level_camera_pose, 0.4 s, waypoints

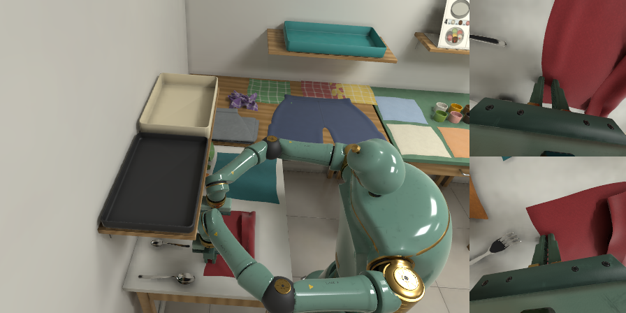R -20 1015 732, -1 100 0, 100 1 -5, 4. L -31 1015 575, 0 100 0, 100 0 -5, 15. Base. Camera 1028, 4 68 73, 100 -5 0
R495754433499600500600501495004 L492754394500600500600500495015 B500500500

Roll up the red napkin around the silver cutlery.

R497755433500600500600500495000 L494754393501600500600499495000
